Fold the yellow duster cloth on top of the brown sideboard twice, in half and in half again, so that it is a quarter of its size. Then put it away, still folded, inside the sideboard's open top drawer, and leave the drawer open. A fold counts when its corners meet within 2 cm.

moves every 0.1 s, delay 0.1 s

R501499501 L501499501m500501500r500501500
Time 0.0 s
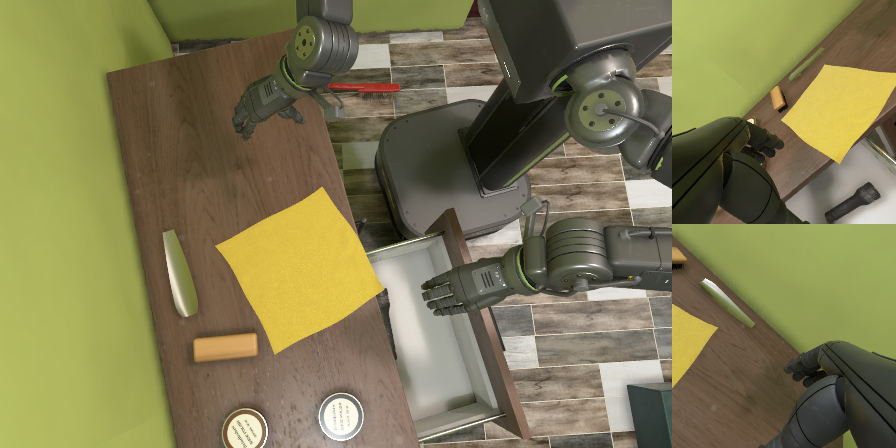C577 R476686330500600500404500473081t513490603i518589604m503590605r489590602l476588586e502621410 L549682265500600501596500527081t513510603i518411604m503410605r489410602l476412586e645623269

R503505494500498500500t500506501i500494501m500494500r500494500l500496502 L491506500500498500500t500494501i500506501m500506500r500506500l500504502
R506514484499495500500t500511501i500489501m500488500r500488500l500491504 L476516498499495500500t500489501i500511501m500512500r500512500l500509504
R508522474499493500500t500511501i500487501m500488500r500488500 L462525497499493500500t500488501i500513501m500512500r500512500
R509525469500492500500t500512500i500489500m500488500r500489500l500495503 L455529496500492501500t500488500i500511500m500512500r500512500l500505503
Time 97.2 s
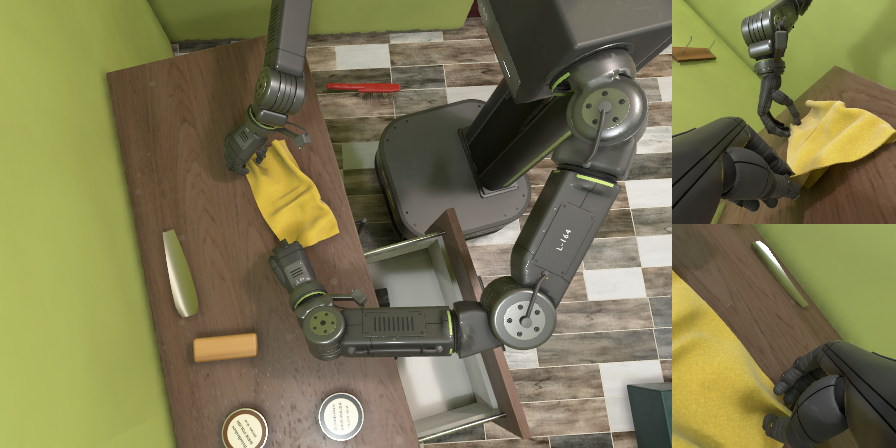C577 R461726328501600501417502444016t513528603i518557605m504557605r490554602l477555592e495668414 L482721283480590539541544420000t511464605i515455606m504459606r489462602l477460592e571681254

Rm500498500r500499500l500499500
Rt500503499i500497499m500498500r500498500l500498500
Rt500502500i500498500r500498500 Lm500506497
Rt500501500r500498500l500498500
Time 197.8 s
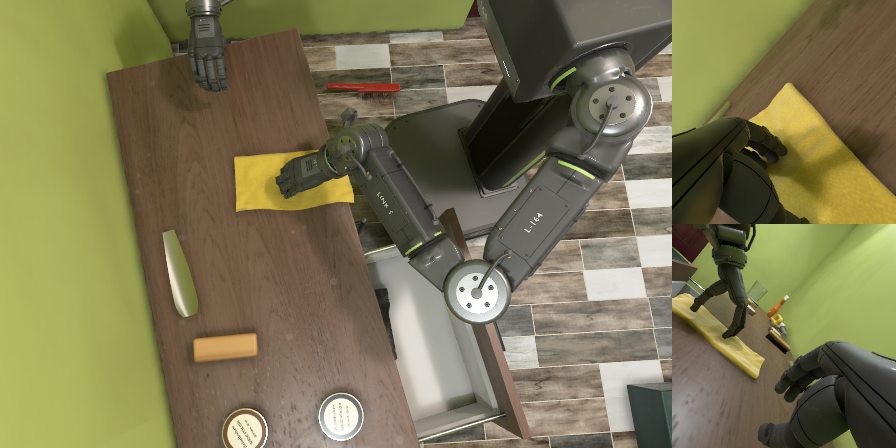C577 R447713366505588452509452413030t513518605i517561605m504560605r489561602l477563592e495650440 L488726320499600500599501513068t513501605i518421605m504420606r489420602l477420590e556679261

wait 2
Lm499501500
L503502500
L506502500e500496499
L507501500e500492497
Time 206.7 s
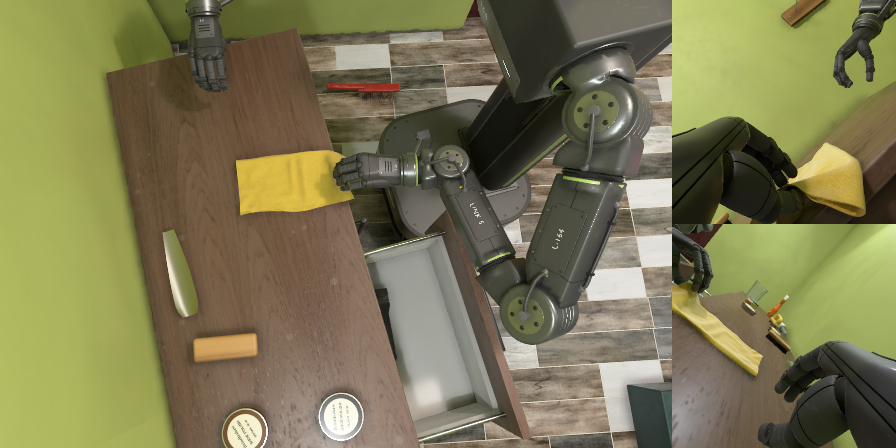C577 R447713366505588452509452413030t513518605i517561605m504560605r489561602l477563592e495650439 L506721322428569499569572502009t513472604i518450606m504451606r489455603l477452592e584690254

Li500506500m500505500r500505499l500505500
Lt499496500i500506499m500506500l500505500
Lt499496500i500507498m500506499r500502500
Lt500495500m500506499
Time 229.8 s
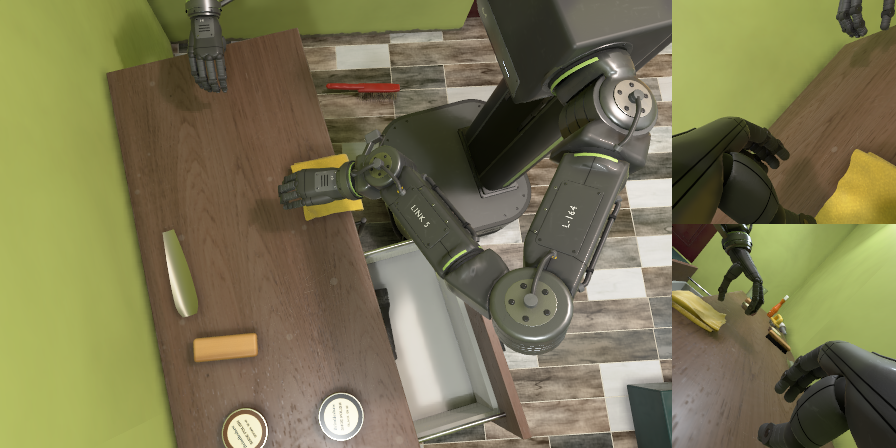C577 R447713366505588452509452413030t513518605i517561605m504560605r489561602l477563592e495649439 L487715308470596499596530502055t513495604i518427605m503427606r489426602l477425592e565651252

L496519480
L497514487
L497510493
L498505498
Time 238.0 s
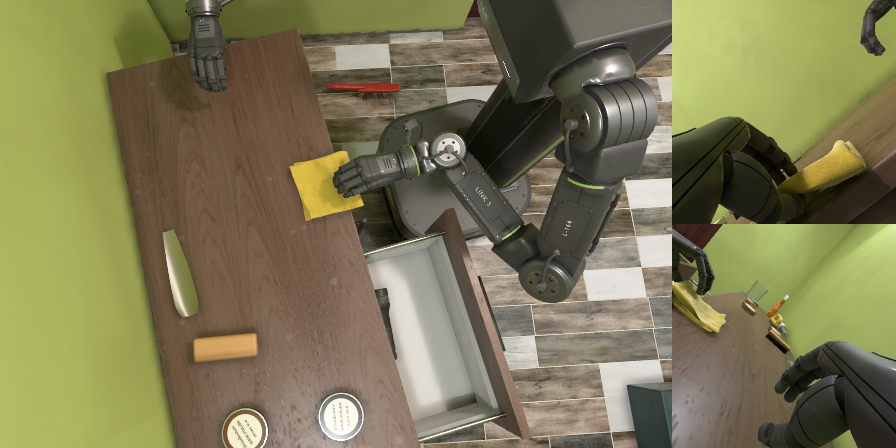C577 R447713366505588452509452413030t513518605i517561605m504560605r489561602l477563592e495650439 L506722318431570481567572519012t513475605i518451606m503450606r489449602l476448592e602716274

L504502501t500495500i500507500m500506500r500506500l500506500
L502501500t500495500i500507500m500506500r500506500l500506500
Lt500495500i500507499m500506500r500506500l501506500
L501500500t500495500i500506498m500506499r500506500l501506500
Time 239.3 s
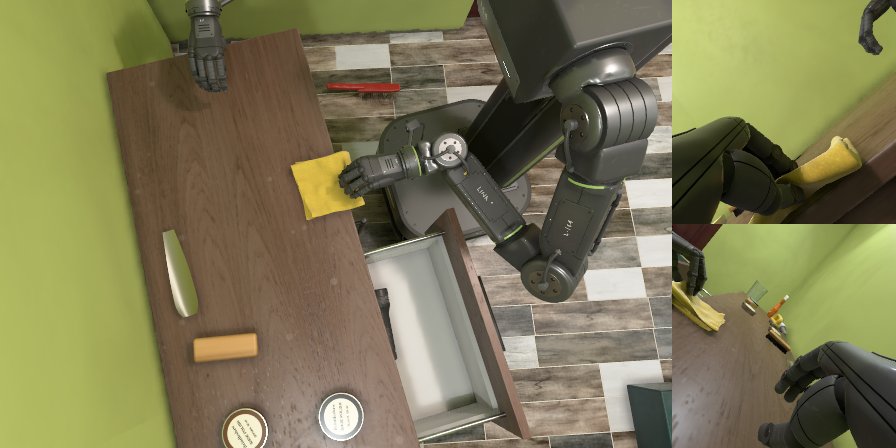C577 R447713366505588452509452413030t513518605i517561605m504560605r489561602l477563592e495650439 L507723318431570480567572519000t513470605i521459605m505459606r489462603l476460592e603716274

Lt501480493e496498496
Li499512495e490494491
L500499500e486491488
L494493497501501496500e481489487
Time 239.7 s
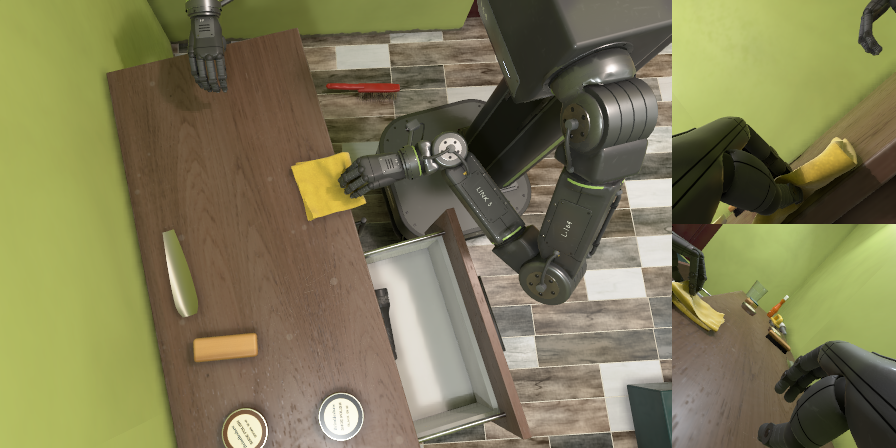C577 R447713366505588452509452413030t513518605i517561605m504560605r489561602l477563592e495650439 L507723318431570480567572519000t513470605i514457605m505460606r489462603l476460592e601714272

L486485494503502491500e475489488
L480479492504503486500e470488489
L478477491504503483500e466486489
L479478491504504481500
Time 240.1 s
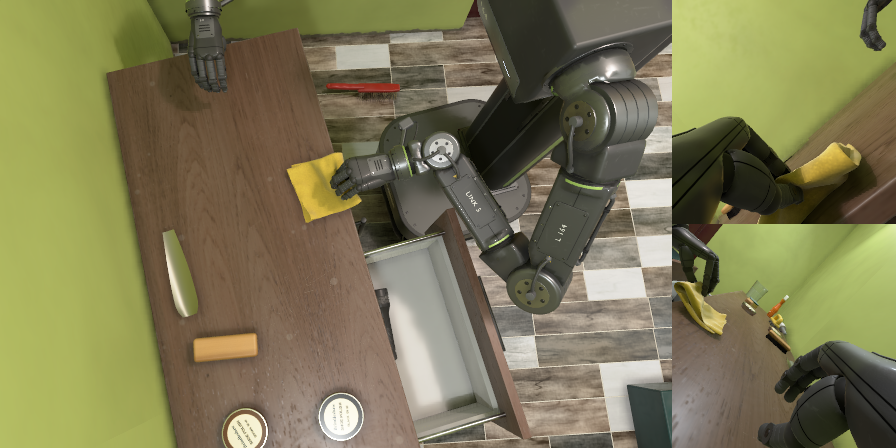C577 R447713366505588452509452413030t513518605i517561605m504560605r489561602l477563592e495650439 L501718316441580485577561520000t513470605i514457605m505460606r489462603l476460592e591710268

L480480492505504481500
L484480500504506485500e458460478
L491484498503504489500e456428462
L496487491501501491500e467425462
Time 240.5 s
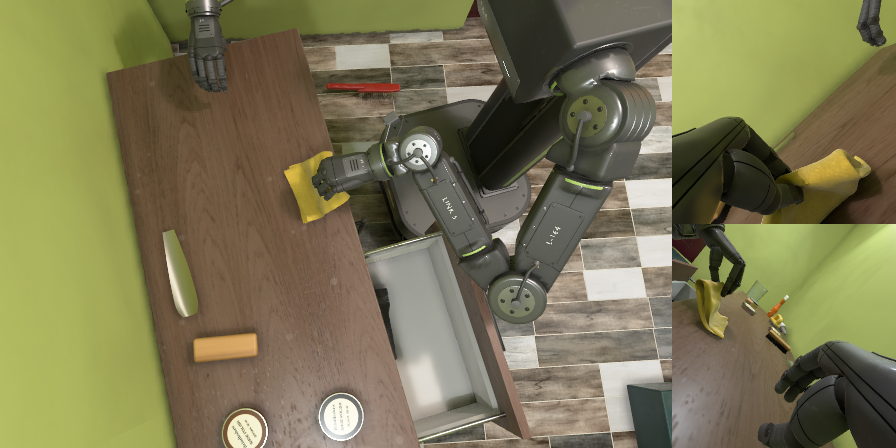C577 R447713366505588452509452413030t513518605i517561605m504560605r489561602l477563592e495650439 L495712315456589492588545517000t513470605i514457605m505460606r489462603l476460592e581704264

L499489486502499492500e483445476
L499489489502500492500e493469488
L499485491502501492500
L499475484502502489500
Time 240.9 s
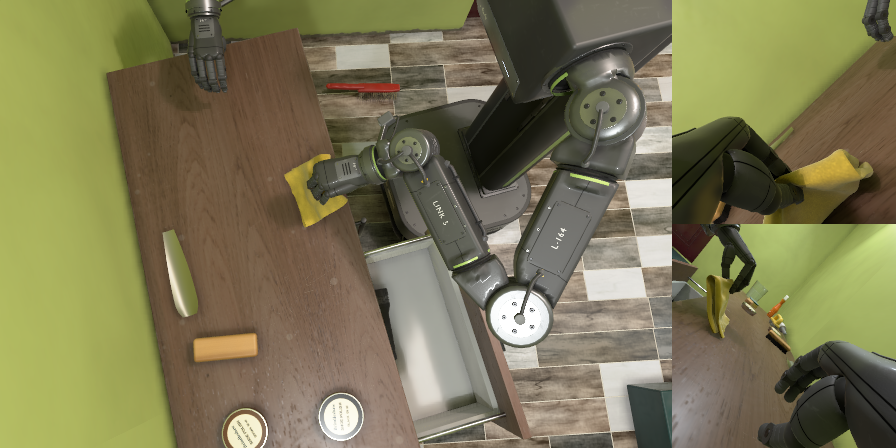C577 R447713366505588452509452413030t513518605i517561605m504560605r489561602l477563592e495650439 L494708311465593493592536518000t513470605i514457605m505460606r489462603l476460592e572683254

L500467479502502488500e503461486
L502472483502502491500
hold
hold
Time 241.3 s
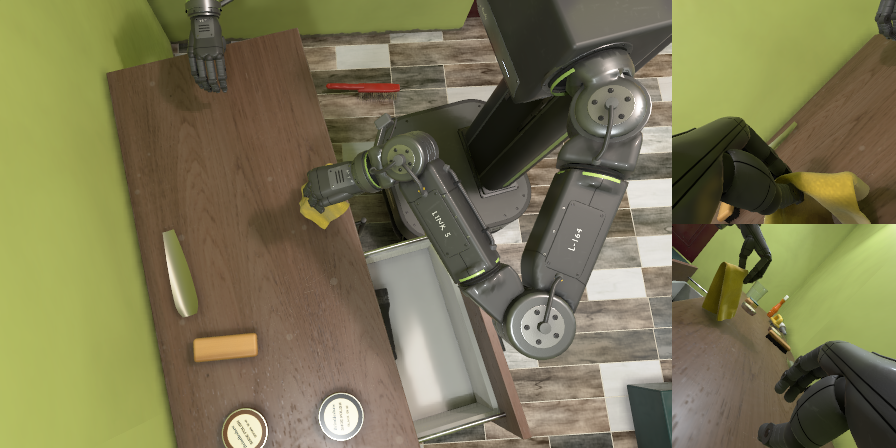C577 R447713366505588452509452413030t513518605i517561605m504560605r489561602l477563592e495650439 L495699305476597496596524516000t513470605i514457605m505460606r489462603l476460592e573671250

hold
hold
hold
hold
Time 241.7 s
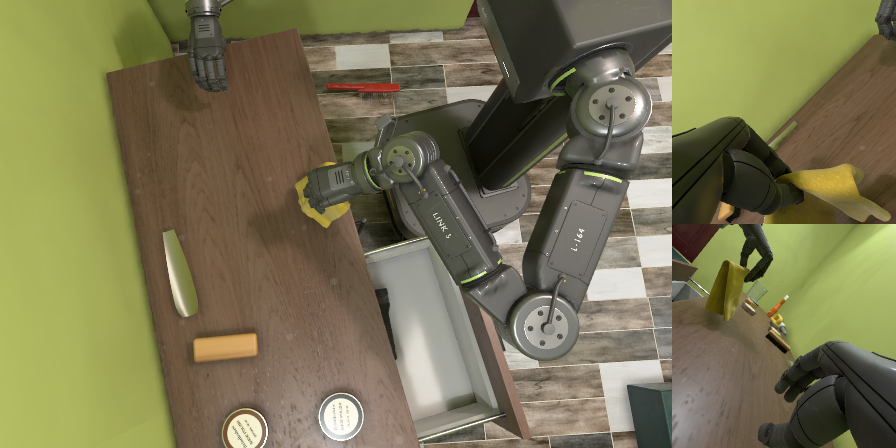C577 R447713366505588452509452413030t513518605i517561605m504560605r489561602l477563592e495650439 L495699305477597496596524516000t513470605i514457605m505460606r489462603l476460592e573671250

hold
hold
hold
hold
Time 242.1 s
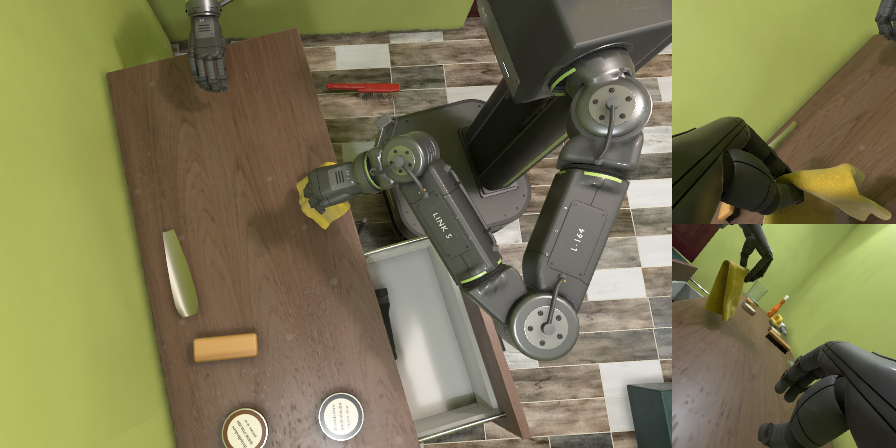C577 R447713366505588452509452413030t513518605i517561605m504560605r489561602l477563592e495650439 L495699305477597496596524516000t513470605i514457605m505460606r489462603l476460592e573671250

hold
hold
hold
hold
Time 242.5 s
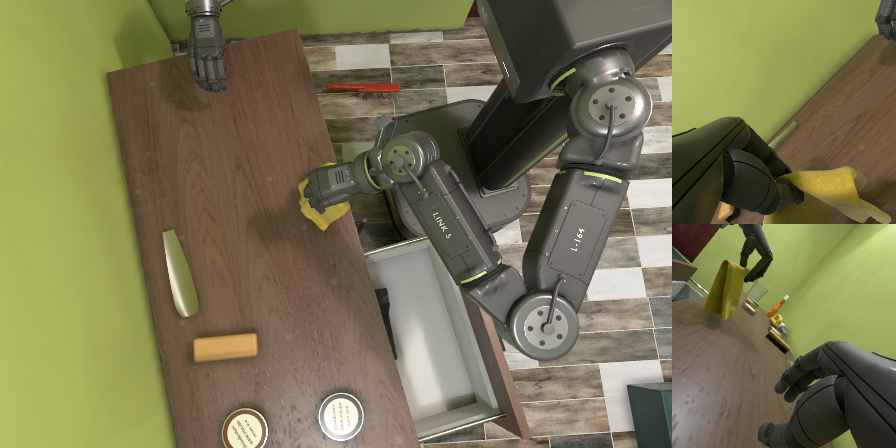C577 R447713366505588452509452413030t513518605i517561605m504560605r489561602l477563592e495650439 L495699305477597496596524516000t513470605i514457605m505460606r489462603l476460592e573671250

hold
hold
hold
hold
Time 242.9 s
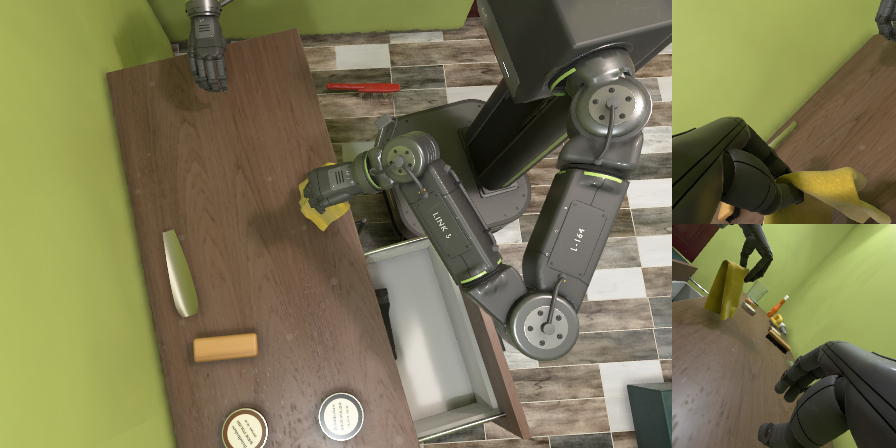C577 R447713366505588452509452413030t513518605i517561605m504560605r489561602l477563592e495650439 L495699305477597496596524516000t513470605i514457605m505460606r489462603l476460592e573671250

hold
hold
hold
hold
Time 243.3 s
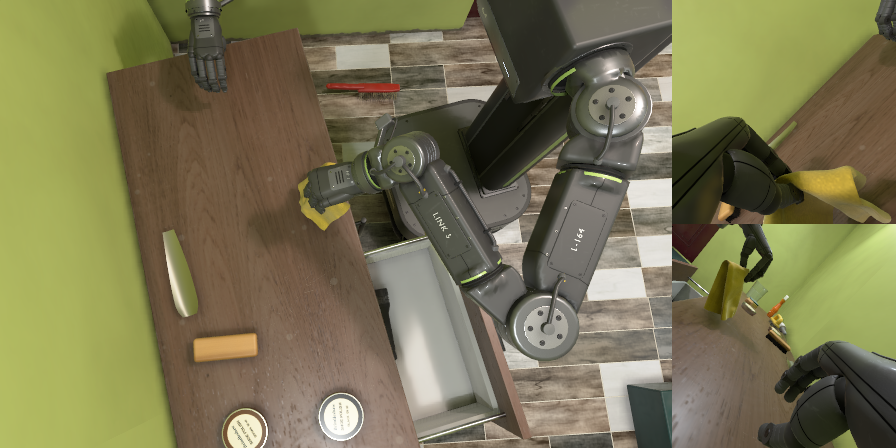C577 R447713366505588452509452413030t513518605i517561605m504560605r489561602l477563592e495650439 L495699305477597496596524516000t513470605i514457605m505460606r489462603l476460592e573671250

hold
hold
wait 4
L509496479500500498500e520484491
L519494458500500496500e544475484
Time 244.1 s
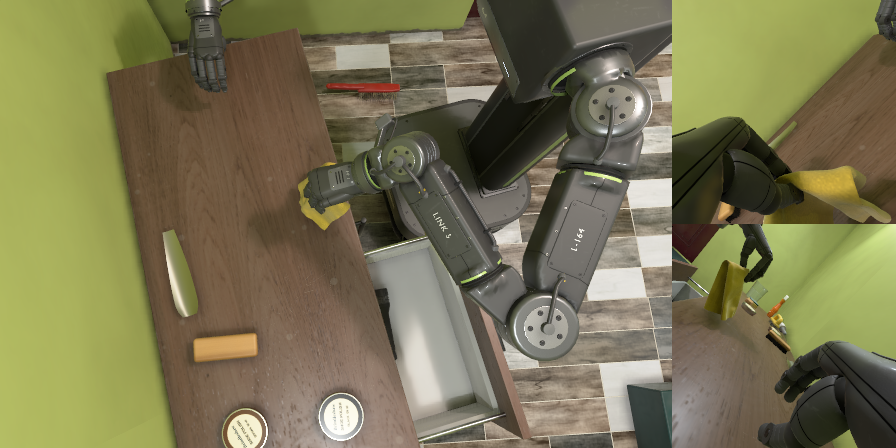C577 R447713366505588452509452413030t513518605i517561605m504560605r489561602l477563592e495650439 L495699305477597496596524516000t513470605i514457605m505460606r489462603l476460592e573671250

L527492443500499495500e561470482
L531493441501499494500e564477488
L533496443501499494500
L535498445501499493500
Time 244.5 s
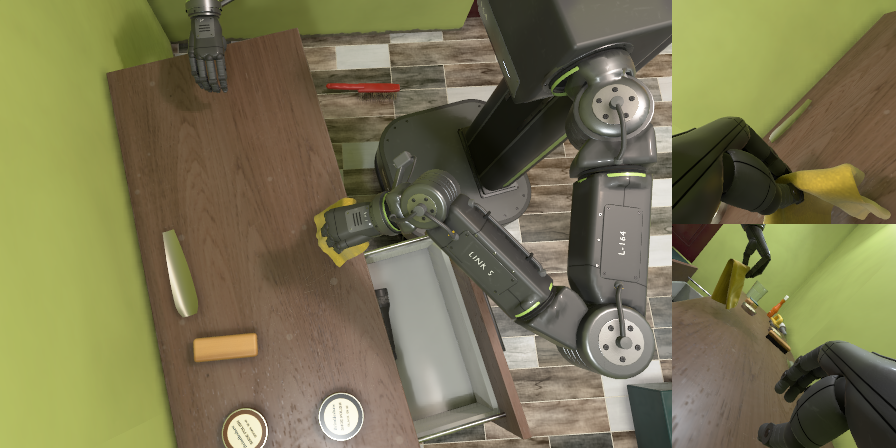C577 R447712366505588452509452413030t513518605i517561605m504560605r489561602l477563592e495650439 L504696286483598497597517517000t513470605i514457605m505460606r489462603l476460592e592662245

L539499447501498493500
L542500449501496493500
L545502451501494494500
L546503453501493494500
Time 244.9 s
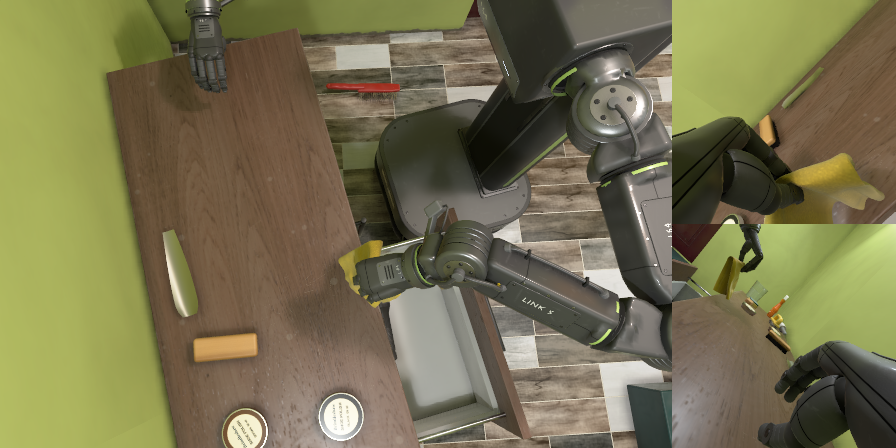C577 R447713366505588452509452413030t513518605i517561605m504560605r489561602l477563592e495650439 L518697267491600498597509520000t513470606i514457605m505460606r489462603l476460592e614654245

L546505453502491493500
L545507454502489492500
L540510458503486491500e524491512
L535514463503483491500
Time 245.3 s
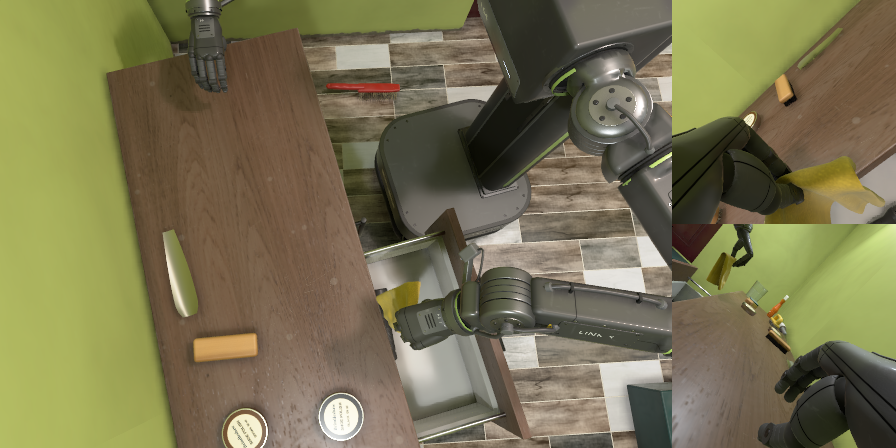C577 R447713366505588452509452413030t513518605i517561605m504560605r489561602l477563592e495650439 L534699250499600500595501532000t513470606i514457605m505460606r489462603l476460592e631647251

L528518469503481492500m499506497
L524521474503481493500
L521521478503481494500
L519521480502480495500
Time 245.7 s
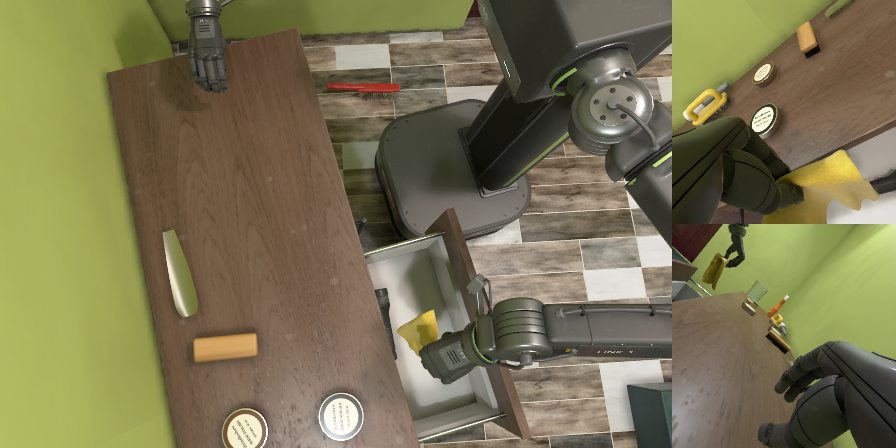C577 R447713366505588452509452413030t513518605i517561605m504560605r489561602l477563592e495650439 L546707237509599506583489554000t513470605i514457605m502460606r489462603l476460592e635645254

L517521482502480496500
L515521483502480497500
L514521484502480497500
L513520485501479498500
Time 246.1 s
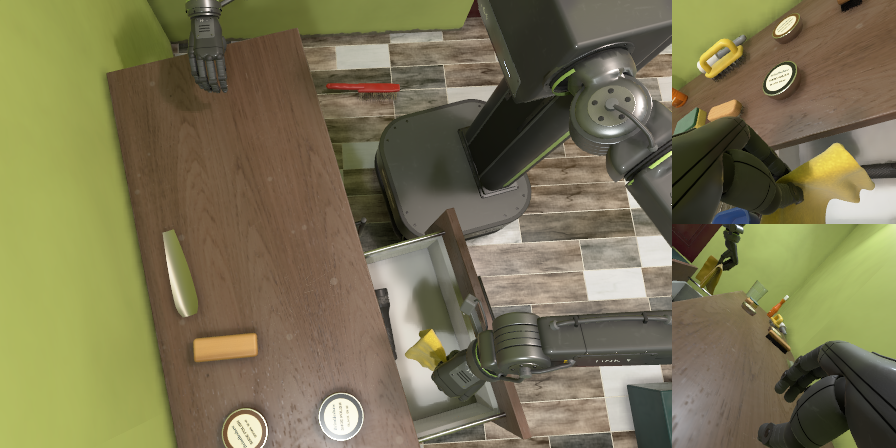C577 R447713366505588452509452413030t513518605i517561605m504560605r489561602l477563592e495650439 L551714231511599512567484573000t513469605i514457605m502460606r489462603l476460592e634645253

L511519487501479499500
L510518488501479499500
L509519489501479499500
L509519489501479499500
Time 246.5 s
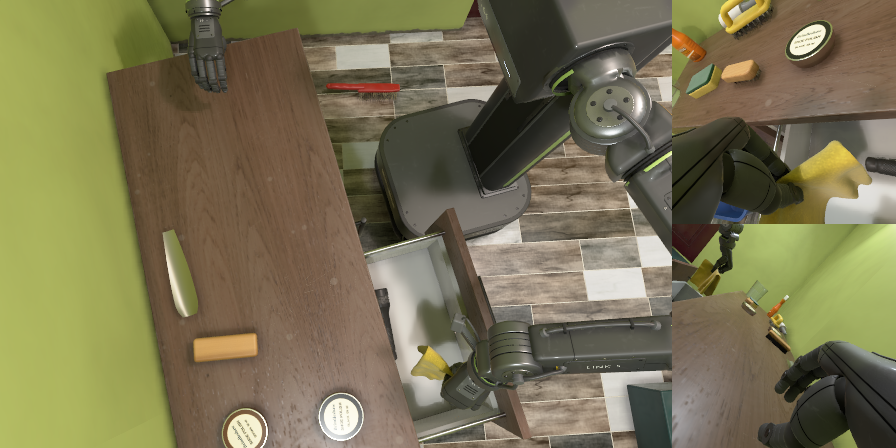C577 R447713366505588452509452413030t513518605i517561605m504560605r489561602l477563592e495650439 L554721227509598516548482586000t513469605i514457605m502460606r489462603l476460592e633646252

L508519490501480499500
L508519490500480500500
L508520490500480500500
L508521489500479500500
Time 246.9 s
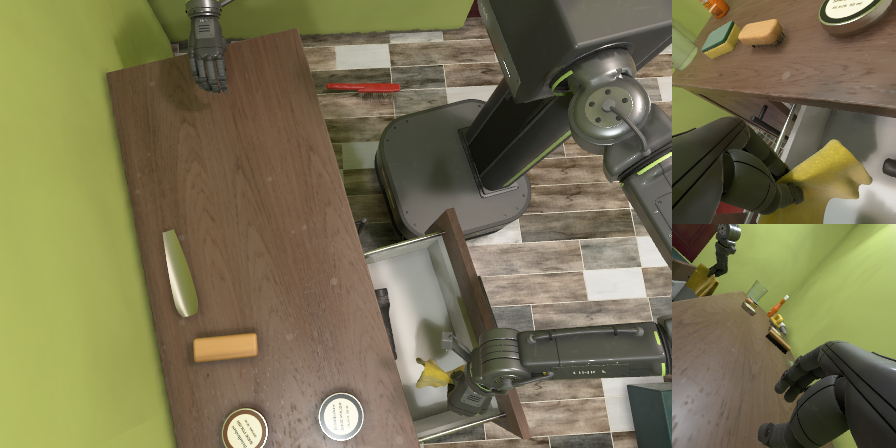C577 R447713366505588452509452413030t513518605i517561605m504560605r489561602l477563592e495650439 L557728223505598519525480595000t513469605i514457605m502460606r489462603l476460592e629648251

L508522489499479500500
L508524488498479500500
L508525488497480500500
L508527487496480499500
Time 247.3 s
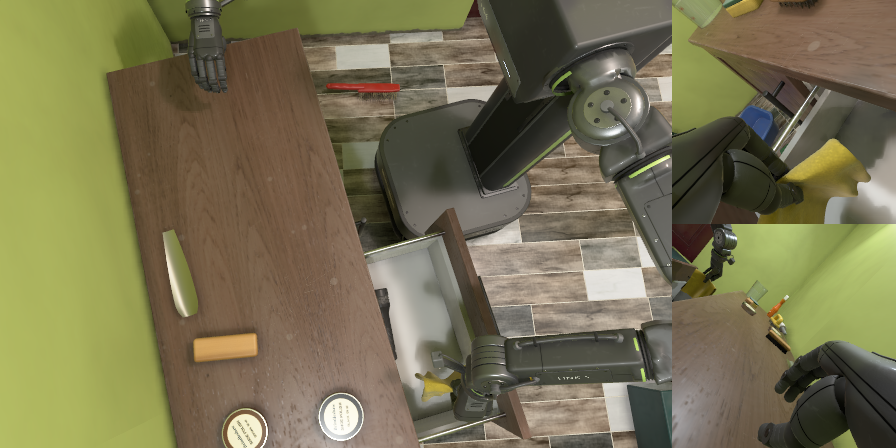C577 R447713366505588452509452413030t513518605i517561605m504560605r489561602l477563592e495650439 L560738218499598519497481598000t513469605i514457605m502460606r489462603l476460592e624652248

L507527487494480499500
L507526488494481499500
L505518492495487499500
hold
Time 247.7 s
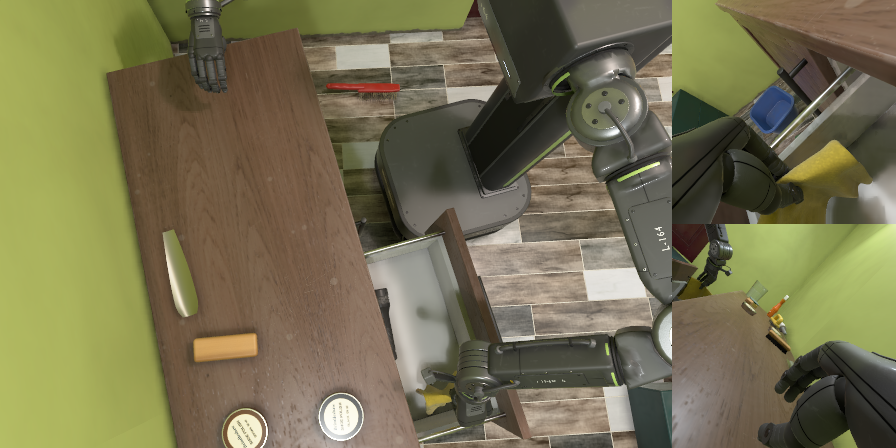C577 R447713365505588452509452413030t513518605i517561605m504560605r489561602l477563592e495650439 L562747213497599513476487596000t513469605i514457605m502460606r489462603l476460592e619655247

hold
hold
hold
hold
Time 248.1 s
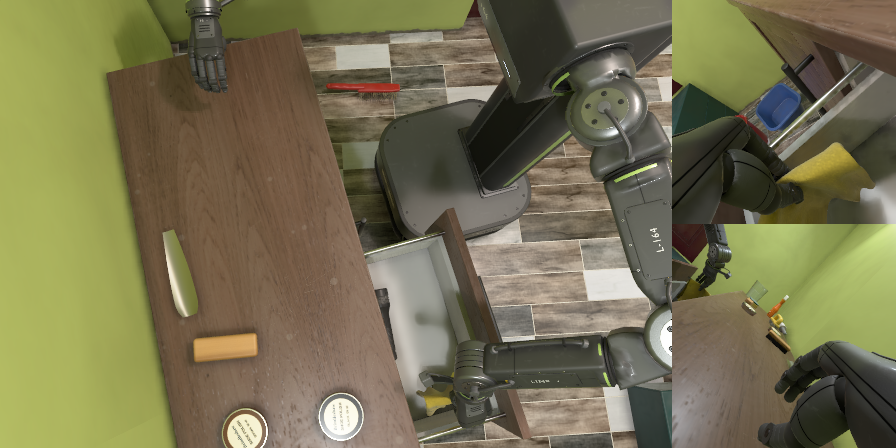C577 R447713366505588452509452413030t513518605i517561605m504560605r489561602l477563592e495650439 L562748213497599511473488596000t513469605i514457605m502460606r489462603l476460592e617657246

L500499501
L500499502
hold
hold
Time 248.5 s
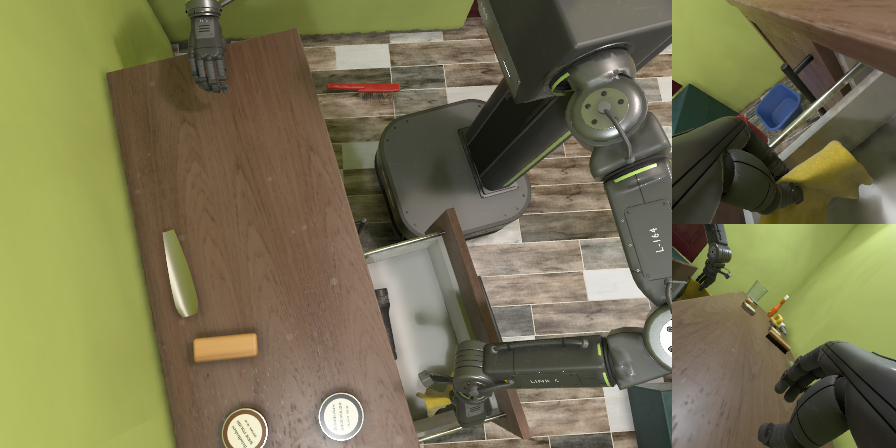C577 R447713366505588452509452413030t513518605i517561605m504560605r489561602l477563592e495650439 L562748213497599511473488596000t513469605i514457605m502460606r489462603l476460592e617657246

L500499501
hold
hold
hold
hold
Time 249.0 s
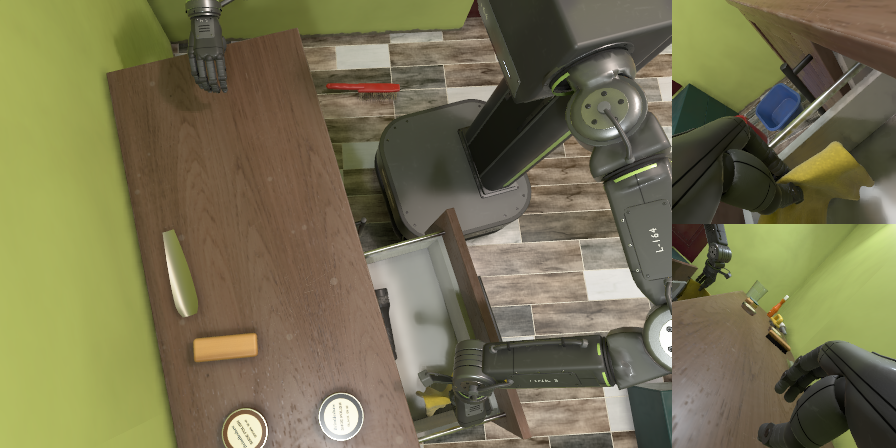C577 R447713366505588452509452413030t513518605i517561605m504560605r489561602l477563592e495650439 L562748213497599511473488596000t513469605i514457605m502460606r489462603l476460592e617657246

hold
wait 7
L502508498498500500500
L502518497496500500500
L501524501493500499500
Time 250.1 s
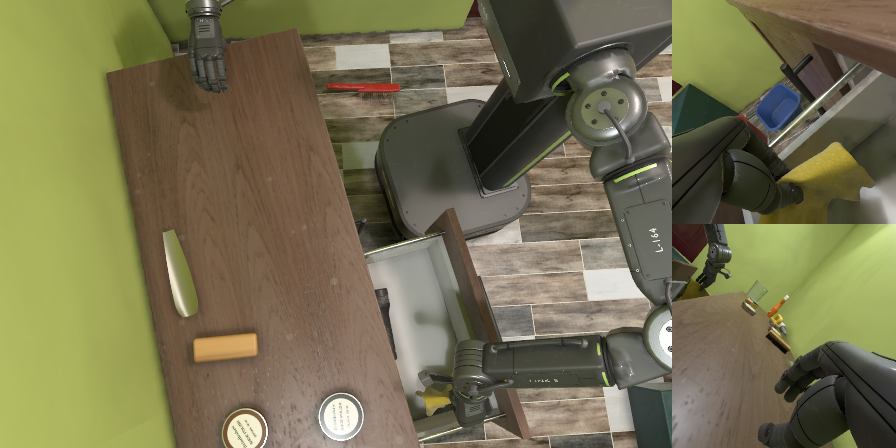C577 R447713366505588452509452413030t513518605i517561605m504560605r489561602l477563592e495650439 L562749213497599511473489596000t513469605i514457605m502460606r489462603l476460592e616657246

L498524508492500499500
L496521516493500498500
L495519522494500498500
L494517527494500499500
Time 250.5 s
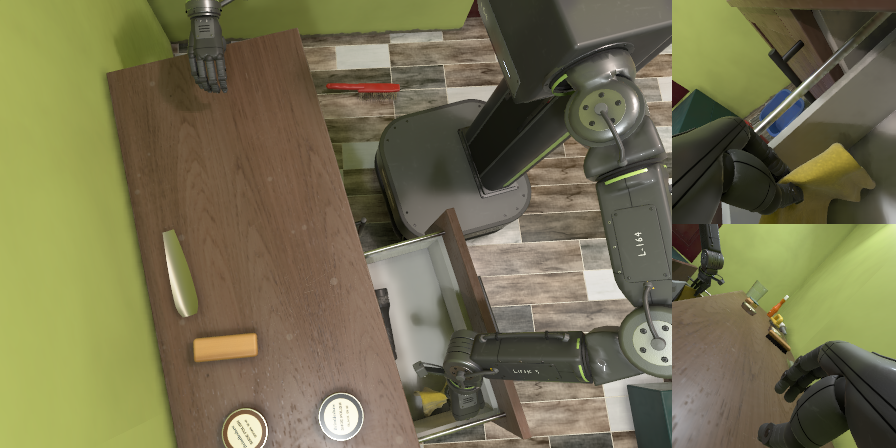C577 R447713365505588452509452413030t513518605i517561605m504560605r489561602l477563592e495650439 L561758215499600502473498596000t513469605i514457605m502460606r489462603l476460592e610663245

L493516529494500499500
L492517530495500499500
L492518529496500499500
L493520528497500499500
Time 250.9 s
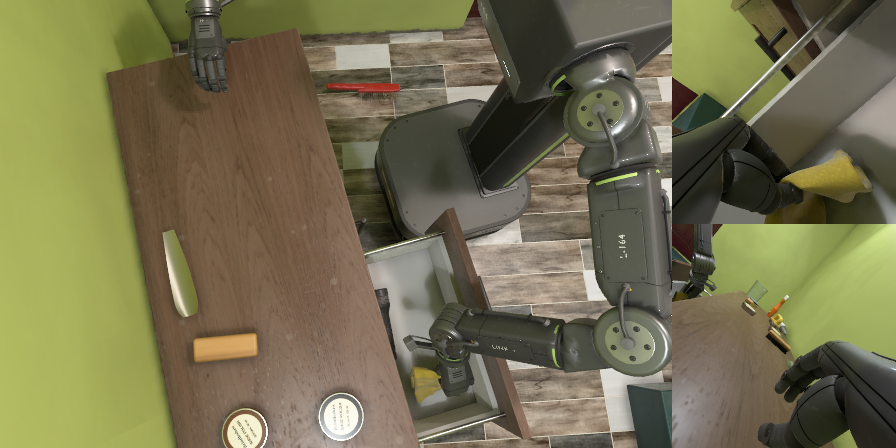C577 R447713366505588452509452413030t513518605i517561605m504560605r489561602l477563592e495650439 L559764223501600496473504596000t513469605i514457605m502460606r489462603l476460592e606667245

L494521526497500499500e478520503
L494522524497500499500
L494521521497500499500
L495519518497500499500
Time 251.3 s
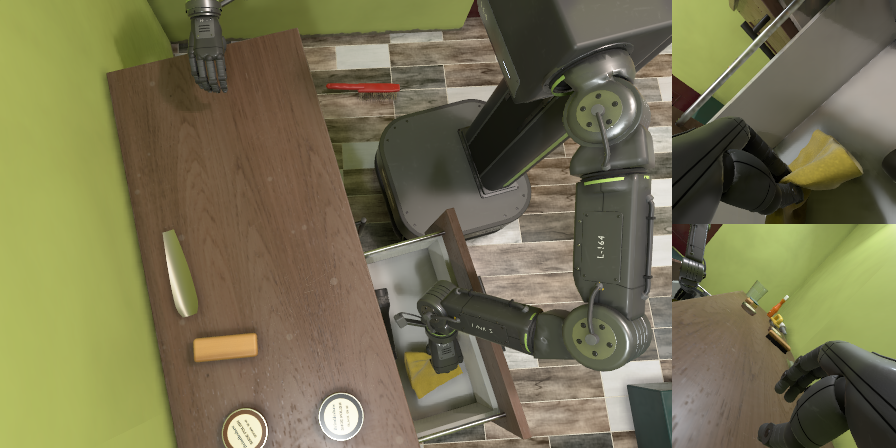C577 R447713366505588452509452413030t513518605i517561605m504560605r489561602l477563592e495650439 L557771232502600492473509596000t513469605i514457605m502460606r489462603l476460592e599675246

L497516515
L498510511
hold
hold
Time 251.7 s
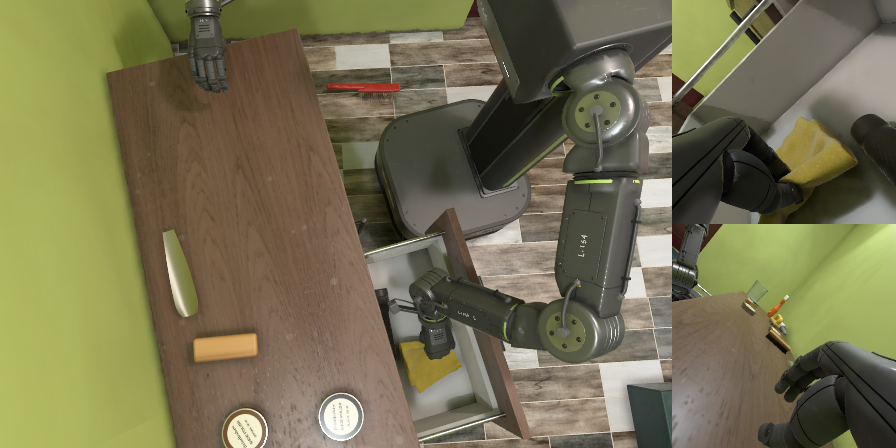C577 R447713366505588452509452413030t513518605i517561605m504560605r489561602l477563592e495650439 L555778238503599489474511596000t513469605i514457605m502460606r489462603l476460592e594680248

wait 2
L501499501499500500500t502484494i502511496m501503498r500498500l500498500
L500499502t501495497i503500499m500493499r499491501l498492501
L500500503t500509499i503486501m501484500r499479502l499483501
L499500504500499500500t500513499i502481500m500482500r500480500l501479500
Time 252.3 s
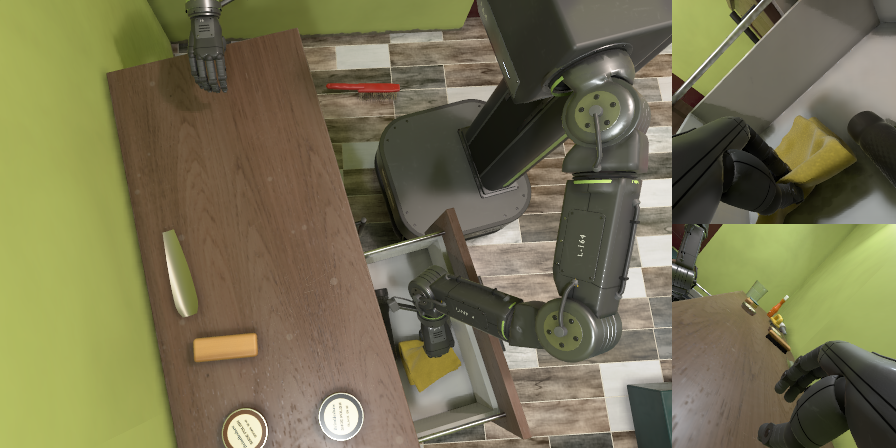C577 R447713366505588452509452413030t513518605i517561605m504560605r489561602l477563592e495650439 L555778239503599488474512596001t513470605i516457606m502456605r489456603l475455593e593681249

L499499505501499500500t500514500i501482499m501488500
L499499507502500500500t500508500i501490499m501492500r501494498
L499499508503500501500i500497500
L499499509503500501500
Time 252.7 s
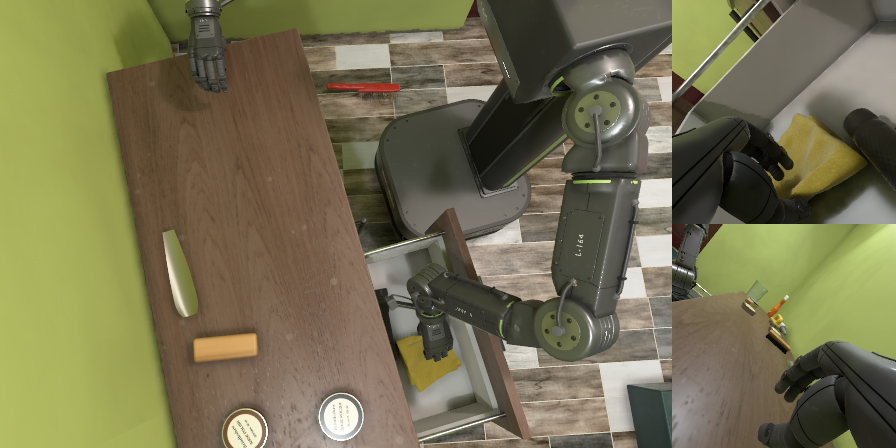C577 R447713366505588452509452413030t513518605i517561605m504560605r489561602l477563592e495650439 L554778240503599489473511596031t513483604i518438605m503441606r489439603l477437592e593681249

L498499510503500501500
L498500511503500501500
L497500512503500501500
L497500512503500501500t500499500
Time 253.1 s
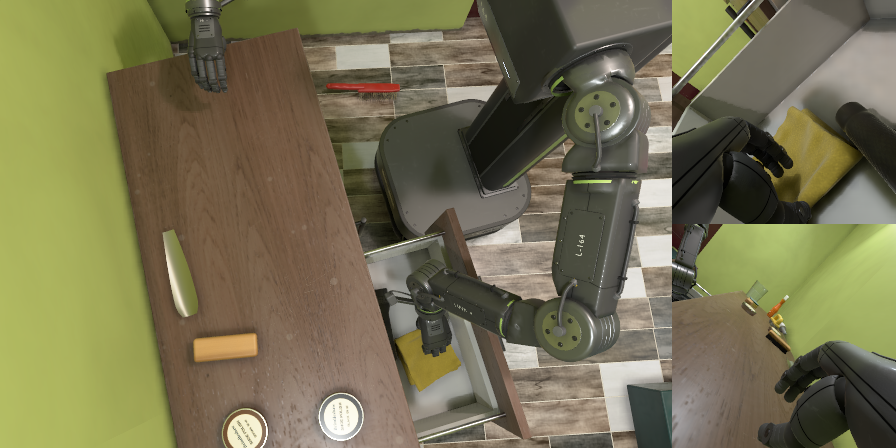C577 R447713366505588452509452413030t513518605i517561605m504560605r489561602l477563592e495650439 L553778243502600493473507596033t513484604i517438606m504438606r489438602l477437592e593681249

L497498512503500501500
L498496510503500501500
L499491508503500501500
L499486506503500501500
